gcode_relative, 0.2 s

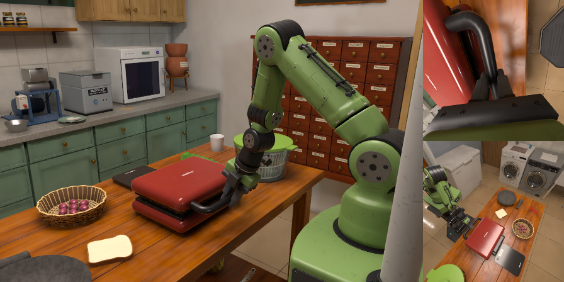R 429 -63 82, 41 0 -91, -91 0 -41, 22. Camera -120 688 559, 61 -74 -30, -77 -64 0

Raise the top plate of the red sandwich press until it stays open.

G91 G1 X1.1 Y0.2 Z7.0 A0.2 B-0.2 C0.0 S15.9
